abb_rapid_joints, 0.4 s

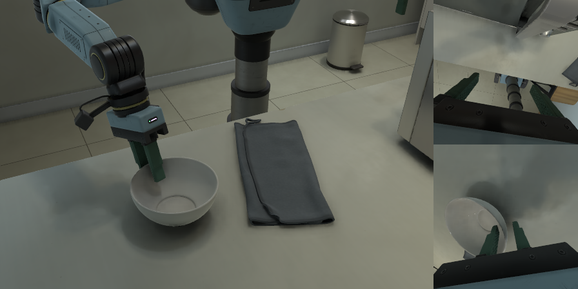R joints 92 74 -96 88 -87 67 -96, 498 -478 1071, 32 11 -94, -89 -30 -34, 30. L joints 112 43 -87 104 110 -103 64, 409 189 1251, 0 0 -100, 0 -100 0, 110. Torso joints 386. Camera 1168 -666 1621, -74 35 -58, 42 91 0
T_ROB_R: MoveAbsJ [92.2,74.3,-96.0,87.7,-87.1,66.6,-95.5], vmax, fine, tool0;
T_ROB_R: g_MoveTo 30.1;
T_ROB_L: MoveAbsJ [111.7,42.6,-86.8,103.9,110.3,-103.1,64.2], vmax, fine, tool0;
T_ROB_L: g_MoveTo 110.0;
Set_torso [386.5];

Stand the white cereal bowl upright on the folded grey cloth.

T_ROB_R: MoveAbsJ [92.3,74.4,-95.9,88.0,-87.2,66.7,-95.4], vmax, fine, tool0;
T_ROB_R: g_MoveTo 0.3;
T_ROB_L: MoveAbsJ [111.7,42.6,-86.8,104.0,110.3,-103.1,64.2], vmax, fine, tool0;
